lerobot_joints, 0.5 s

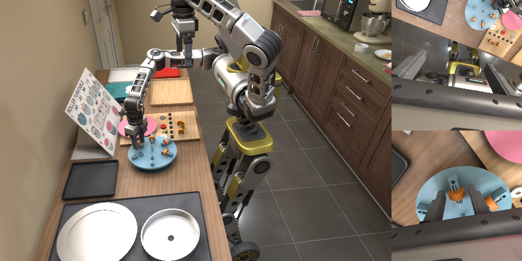R joints 93 13 -108 78 -83 74 -78, 484 -31 72, 0 0 -100, -62 -78 0, 44. L joints 167 24 -122 75 -27 115 -134, 307 152 548, 0 0 -100, 0 -100 0, 110. Torso joints 444. Base. Camera 506 1025 921, -21 -77 -60, -96 26 0
{"right_j1.pos": 93.3, "right_j2.pos": 13.1, "right_j3.pos": -108.0, "right_j4.pos": 78.5, "right_j5.pos": -83.1, "right_j6.pos": 73.8, "right_j7.pos": -77.7, "right_grip.pos": 40, "left_j1.pos": 166.6, "left_j2.pos": 23.9, "left_j3.pos": -121.9, "left_j4.pos": 75.4, "left_j5.pos": -26.6, "left_j6.pos": 115.4, "left_j7.pos": -133.9, "left_grip.pos": 100, "t1.pos": 444.1, "forward.pos": 0.0, "left.pos": 0.0, "turn_left.pos": 0.0}

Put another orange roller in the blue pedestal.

{"right_j1.pos": 93.4, "right_j2.pos": 13.1, "right_j3.pos": -108.0, "right_j4.pos": 78.5, "right_j5.pos": -83.1, "right_j6.pos": 73.9, "right_j7.pos": -77.6, "right_grip.pos": 34, "left_j1.pos": 166.6, "left_j2.pos": 23.9, "left_j3.pos": -121.9, "left_j4.pos": 75.4, "left_j5.pos": -26.6, "left_j6.pos": 115.4, "left_j7.pos": -133.9, "left_grip.pos": 100, "t1.pos": 444.1, "forward.pos": 0.1, "left.pos": 0.1, "turn_left.pos": 0.0}
